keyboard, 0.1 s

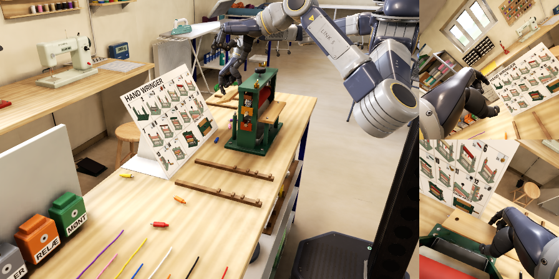R 90 438 1252, 21 91 -35, -86 35 38, 34, tips 15 13 124, 15 78 125, 6 45 63, -10 43 56, -22 42 51. L 43 212 888, -38 91 17, 83 42 -38, 40, tips 15 -9 124, 15 -85 126, 6 -44 74, -10 -40 66, -21 -39 60. Base. Camera 600, 0 47 88, 100 0 0

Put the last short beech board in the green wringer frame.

R> d7 f2 s14 k1 l1 x15 L> x1
